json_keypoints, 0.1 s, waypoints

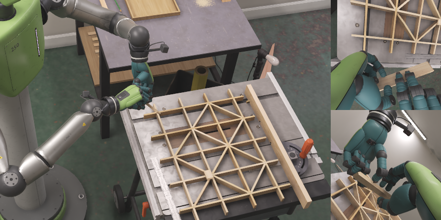R 517 105 197, 48 47 -74, 22 75 63, 19, tips 15 30 124, 24 64 125, 6 64 125, -10 40 66, -21 39 60. L 488 120 181, 16 -89 -44, -29 -46 84, 10, tips 18 -28 106, 18 -63 108, 6 -44 67, -10 -42 60, -22 -40 54. Camera 999 -1004 1636, -22 60 -77, 90 44 8
{"right": {"points": [458.6, 47.6, 285.4, 512.4, 89.9, 184.9, 520.9, 119.2, 209.4], "thumb": [14.8, 29.6, 124.3], "index": [24.0, 63.9, 125.2], "middle": [6.1, 63.6, 125.0], "ring": [-9.6, 40.2, 66.3], "little": [-21.2, 39.3, 60.0]}, "left": {"points": [469.3, 226.4, 233.1, 483.5, 113.2, 193.1, 492.3, 127.0, 168.2], "thumb": [17.8, -28.4, 106.3], "index": [18.0, -62.9, 108.3], "middle": [6.3, -43.6, 67.4], "ring": [-9.8, -41.8, 60.4], "little": [-21.7, -40.2, 54.3]}}

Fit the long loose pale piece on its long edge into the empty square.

{"right": {"points": [458.2, 48.0, 285.4, 511.5, 90.1, 184.8, 520.0, 117.8, 207.7], "thumb": [14.8, 32.1, 124.3], "index": [24.0, 62.0, 125.2], "middle": [6.1, 61.7, 125.1], "ring": [-9.7, 39.7, 65.9], "little": [-20.9, 38.8, 59.7]}, "left": {"points": [469.0, 225.5, 233.7, 483.7, 113.2, 192.1, 491.4, 125.3, 170.3], "thumb": [17.2, -29.8, 105.0], "index": [18.7, -59.0, 106.4], "middle": [6.3, -43.6, 66.6], "ring": [-9.9, -41.9, 59.6], "little": [-21.4, -40.2, 54.3]}}
